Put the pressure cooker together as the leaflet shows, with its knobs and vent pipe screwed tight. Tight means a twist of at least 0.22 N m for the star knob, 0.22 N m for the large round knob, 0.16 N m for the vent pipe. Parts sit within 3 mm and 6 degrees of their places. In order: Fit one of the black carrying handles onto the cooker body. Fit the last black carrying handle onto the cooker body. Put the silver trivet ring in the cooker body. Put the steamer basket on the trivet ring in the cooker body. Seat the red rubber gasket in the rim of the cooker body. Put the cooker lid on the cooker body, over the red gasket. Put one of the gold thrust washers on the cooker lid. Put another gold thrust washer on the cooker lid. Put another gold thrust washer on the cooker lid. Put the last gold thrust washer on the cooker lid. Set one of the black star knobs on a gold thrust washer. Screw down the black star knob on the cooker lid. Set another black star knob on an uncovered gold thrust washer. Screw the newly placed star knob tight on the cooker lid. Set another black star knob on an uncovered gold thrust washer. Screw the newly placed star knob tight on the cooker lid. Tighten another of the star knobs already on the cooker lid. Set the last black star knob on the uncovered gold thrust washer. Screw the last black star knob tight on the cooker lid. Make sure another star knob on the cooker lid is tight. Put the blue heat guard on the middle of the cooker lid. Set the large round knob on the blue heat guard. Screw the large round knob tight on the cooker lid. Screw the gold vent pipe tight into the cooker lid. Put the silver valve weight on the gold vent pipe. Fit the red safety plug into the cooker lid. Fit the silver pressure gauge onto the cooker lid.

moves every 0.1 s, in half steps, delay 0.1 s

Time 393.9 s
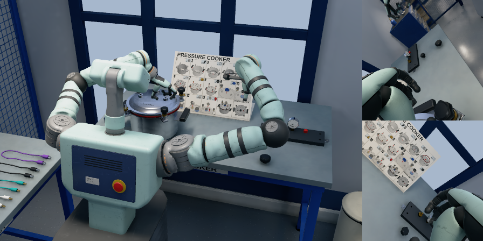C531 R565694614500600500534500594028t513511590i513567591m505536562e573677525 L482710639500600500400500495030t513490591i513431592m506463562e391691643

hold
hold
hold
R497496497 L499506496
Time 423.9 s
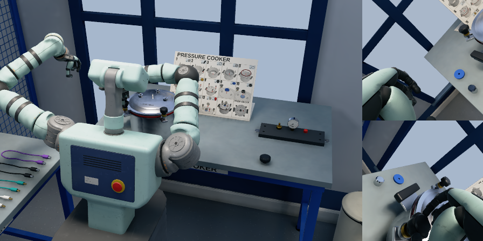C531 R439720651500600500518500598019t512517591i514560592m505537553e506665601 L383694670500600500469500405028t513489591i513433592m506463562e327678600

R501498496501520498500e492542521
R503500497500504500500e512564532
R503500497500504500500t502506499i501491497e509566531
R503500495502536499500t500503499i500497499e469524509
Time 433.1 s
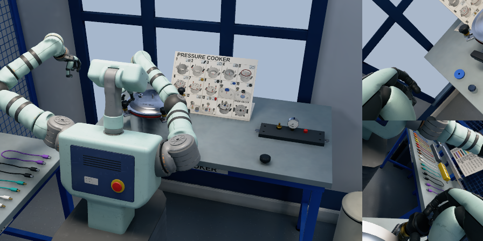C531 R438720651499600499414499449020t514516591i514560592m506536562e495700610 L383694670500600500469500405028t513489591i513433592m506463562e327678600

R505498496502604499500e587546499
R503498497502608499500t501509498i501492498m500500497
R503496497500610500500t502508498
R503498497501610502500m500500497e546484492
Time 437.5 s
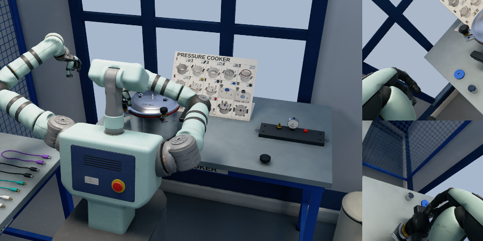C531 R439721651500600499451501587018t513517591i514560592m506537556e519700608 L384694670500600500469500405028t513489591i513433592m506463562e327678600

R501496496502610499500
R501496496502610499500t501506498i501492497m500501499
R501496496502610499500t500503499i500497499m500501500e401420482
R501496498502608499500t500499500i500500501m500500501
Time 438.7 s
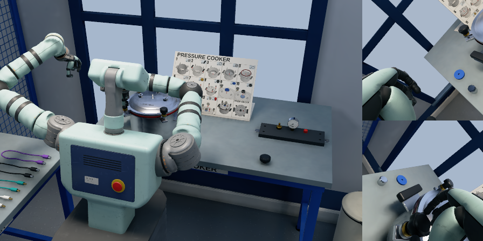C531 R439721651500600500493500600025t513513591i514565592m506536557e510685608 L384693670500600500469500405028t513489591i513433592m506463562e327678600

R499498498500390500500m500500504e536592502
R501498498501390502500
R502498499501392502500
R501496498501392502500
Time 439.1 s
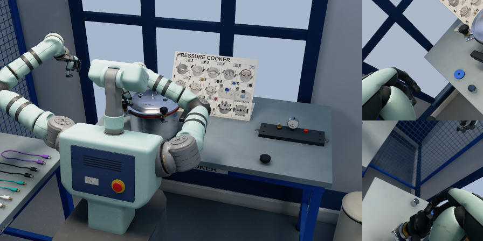C531 R439721651501600500421501562024t513514591i514565592m506536562e519704608 L384694670500600500469500405028t513489591i513433592m506463562e327678600

R501498496501392502500e450520507
R499498496500392500500t501501500i500498500
R499498498500392500500t501504500i500495500
R501496498500394500500i500495500
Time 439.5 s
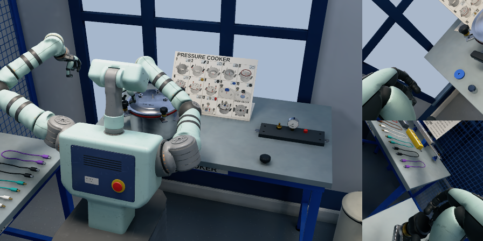C531 R438721651500600500401500484023t513515591i514564592m506536562e509707609 L384693670500600500469500405028t513489591i513433592m506463562e327678600

R501496496502428499500t500502500i500495500
R501496496502472499500t499500500i500498499
Rt499503499i501496498m500500498
Rt499507498i501494497m500500497
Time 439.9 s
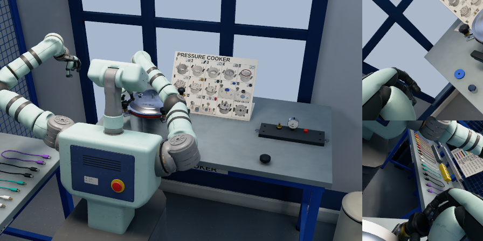C531 R438721651499600499417498444020t514516591i514560592m506536562e495700610 L383694670500600500469500405028t513489591i513433592m506463562e327678600

R503498495501504498500t500507498i501493497
R503496497501538498500t500508498i501491497m500500497
R503496497500582500500t501508498
R503496497501604502500i501492498m500500497e587548499
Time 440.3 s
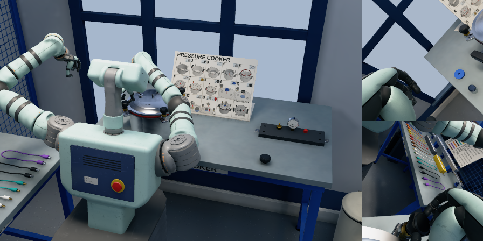C531 R438721651501600500407500463018t513517591i514560591m506536558e499702610 L383694670500600500469500405028t513489591i513433592m506463562e327678600

R503496497501608502500
R503498497501610502500m500500497
R501498496501610502500e546482492
R501496496501608502500
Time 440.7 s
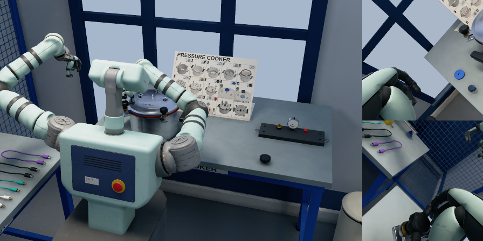C531 R439721651500600500410500543018t514517591i514560592m506536555e516707609 L384693670500600500469500405028t513489591i513433592m506463562e327679600

R501498496501608502500m500501499
R501498496500610500500e477430501
R501496496500610500500
R501496496502610499500
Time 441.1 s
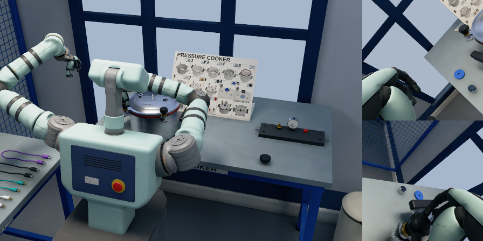C531 R439721651500600499470501595019t513518591i514560592m506537554e517695608 L384693670500600500469500405028t513489591i513433592m506463562e327678600

R501496498502610499500t501506498i501492497m500501499
R499496498502610499500t500503499i500497499m500500499
R501496498501606498500t500499500i500501500m500499500
R501494498501572498500m500499501
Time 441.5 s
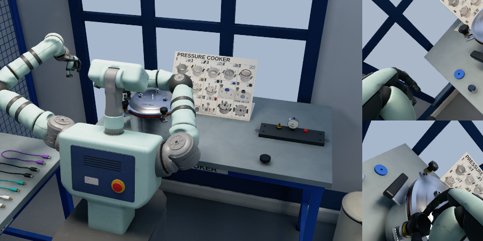C531 R439721651500600500550500587019t513518590i514561591m506538553e501675605 L384693670500600500469500405028t513489591i513433592m506463562e327678600

R501494498502526499500t500498500i500502500
R503498497500470500500t500497500i500502500
R503498497500420500500t500497500i500502500e580556528 Le501502502
R503496497501396502500
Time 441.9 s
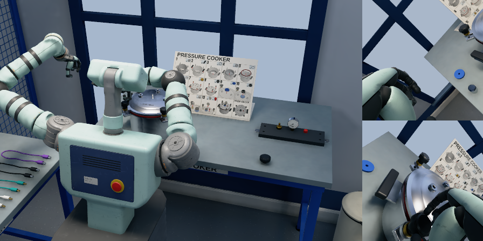C531 R438721651501600499552500586023t513515591i514563592m506537554e494671603 L383694670500600500469500405028t513489591i513433592m506463562e327678600

R504496499501392502500
R502498499502392499500m500500504
R499498498500392500500m500500505
R499498498501392502500m500500505
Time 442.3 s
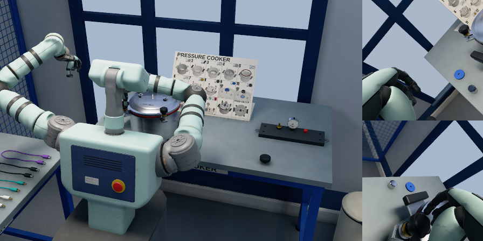C531 R439721651501600500472500596024t513513591i514564592m506537556e514689608 L384693670500600500469500405028t513489591i513433592m506463562e327678600

R501498498501392502500m500500505e516582499
R501498498501390502500t501501500
R501498498499390502500
R499498498498392501500
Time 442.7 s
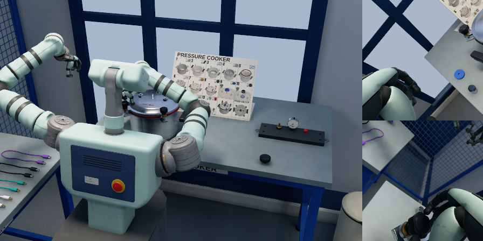C531 R439721651500600500410500544024t513514591i514564592m506537562e518706608 L384693670500600500469500405028t513489591i513433592m506463562e327678600

R499498498500392500500t500501500i500498500
R501498496502392499500t500504500i500495500
R501496496500394500500t500504500i500495500
R501496496501428502500t500504500i500500499
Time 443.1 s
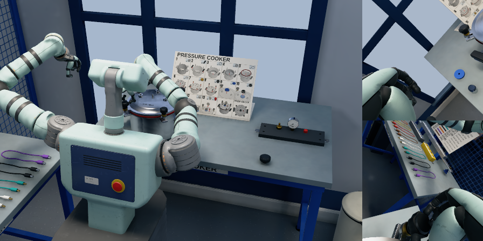C531 R439721651500600499407499464021t514516591i514562592m506537562e505704610 L383694670500600500469500405028t513489591i513433592m506463562e327678600

R501496496502476499500t500499500i500498499
R503496495501532498500t500502499i501496499m500500499
R503498495501582498500t500505498i501493498m500500497e576548504
R505498496501604498500t500508498i501493498
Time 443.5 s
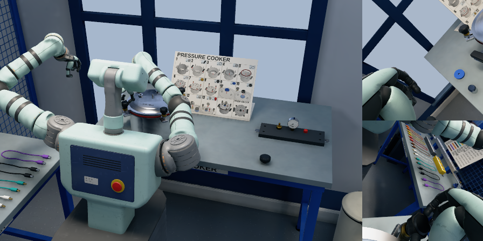C531 R438721651500600499407499462020t513516591i514560591m506537561e499701610 L383694670500600500469500405028t513489591i513433592m506463562e327678600

R503496497502610499500t501508498i501492497m500500497
R503498497501612502500m500500497
R503498497501610502500e546484492
R501498498501610502500m500500497
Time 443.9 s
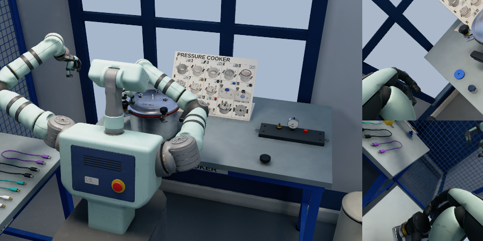C531 R439721651500600500410501543018t513517590i514560591m506537557e517706609 L384693670500600500469500405028t513489591i513433592m506463562e327678600

R501498496502608501500
R501498496502608499500
R501498496500610500500m500500498e454420499
R501496496502610499500
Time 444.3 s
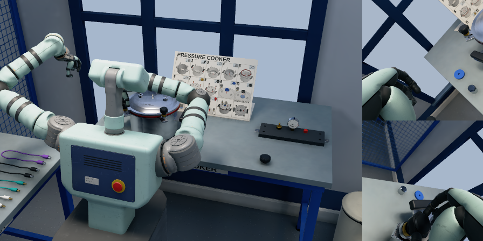C531 R439721651500600499470501595018t513518590i514560591m506537555e518693608 L384694670500600500469500405028t513489591i513433592m506463562e327678600

R501496496502610499500t501506499i501492498
R501496498502610499500t501502499i501497499m500500501
R501496498504608499500t500499500i500501500e392440474
R501496498504572499500
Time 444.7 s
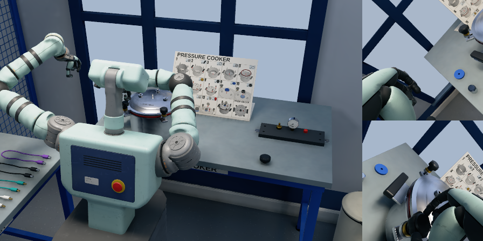C531 R439721651500600499550501587019t513518590i514561591m506537554e501675605 L384693670500600500469500405028t513489591i513433592m506463562e327678600

R502494499504528499500t500498500i500502500
R504496499t500497500i500502500
hold
R503496497500498500500t500498500
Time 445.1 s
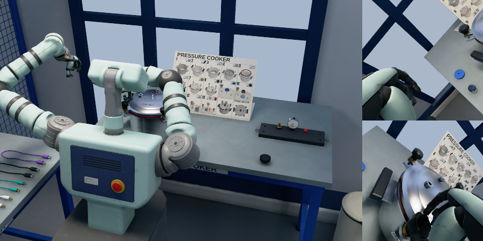C531 R439721651500600501568500573023t513515590i514563591m506537555e491670602 L384694670500600500469500405028t513489591i513433592m506463562e327678600

R501496496500464500500e539530518
R499498496500420500500m500500502
R502498499500396500500i499501500m500500505
R504498499500390500500t500501500
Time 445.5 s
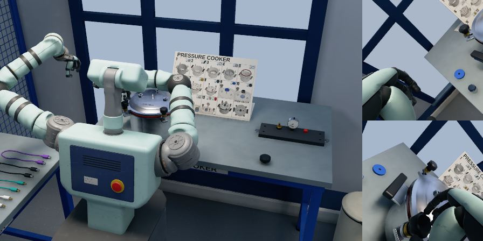C531 R438721651500600500534500594024t513513591i514564591m506537556e500676606 L383694670500600500469500405028t513489591i513433592m506463562e327678600

R503498497500392500500m500500504
R501498498501392502500m500500503
R499498498501390502500
R501498498501390502500e515578500
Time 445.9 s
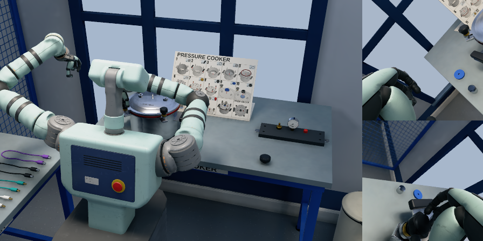C531 R439721651501600500453500588024t513514590i513565591m506537561e517696608 L384693670500600500469500405028t513489591i513433592m506463562e327678600

R502498499501392502500m500500501
R501498498498392501500
R501498498500392500500e448518507
R499496496501392502500t500501500i500499500
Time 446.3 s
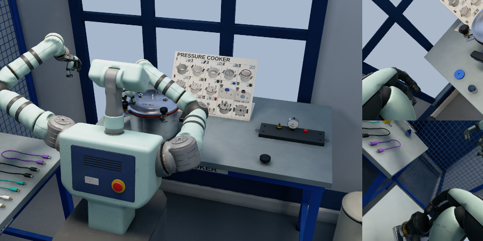C531 R439721651500600500403501525024t513514590i513565591m506537562e516708609 L384693670500600500469500405028t513489591i513433592m506463562e327678600

R499498496500392500500t501504500i501495500
R501496496500394500500
R501496496502428499500i501495500
R501496496502476499500t500499500i500499500
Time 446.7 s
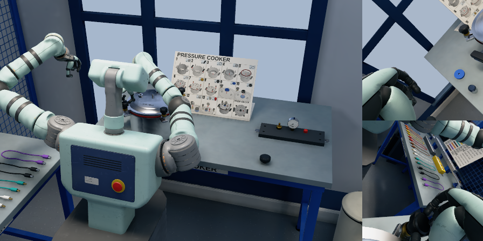C531 R438721651499600499414498449020t514516591i514561591m506537562e499702610 L383694670500600500469500405028t513489591i513433592m506463562e327678600

R503498495501532498500t499502499i500497499m500500499
R505498496501582498500t499506498i501495498m500500497
R506496498502604499500t500508498i501494498
R503496497500610500500t501508498i501492498m500500497e573528493
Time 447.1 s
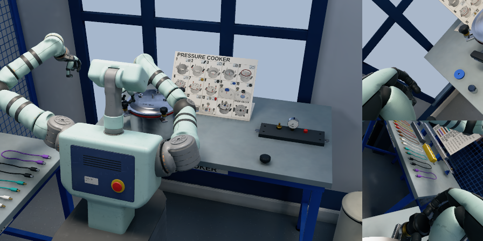C531 R438721651500600500402500482019t513517590i514560591m506537560e504705610 L384694670500600500469500405028t513489591i513433592m506463562e327678600

R501496498501610502500m500500497
R501496498502610501500
R501498496501608502500m500500497
R501498496501608502500e502446499
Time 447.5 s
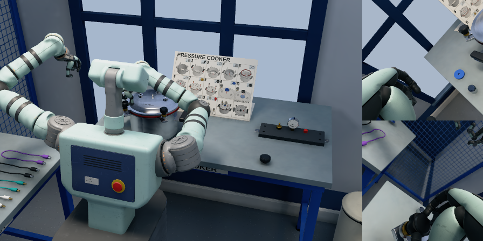C531 R439721651500600500420500560018t513517590i514560591m506537557e518706608 L384693670500600500469500405028t513489591i513433592m506463562e327678600

R501498498500610500500m500500498
R501498498500610500500m500500498
R501498496502608499500
R501496498502608499500t501506499i501493498
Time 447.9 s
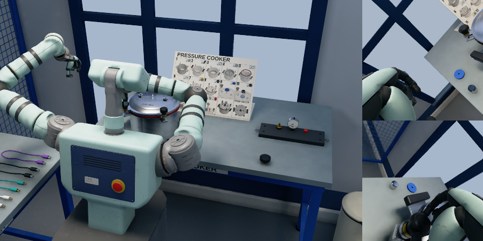C531 R439721651500600499490501600018t513518590i514561591m506537554e515690608 L384693670500600500469500405028t513489591i513433592m506463562e327678600

R501496498501610498500t500502499i500497499
R501496498501608498500t500499500i500501500m500500501
R501494498504574499500
R501494498504526499500t500498500i500502500
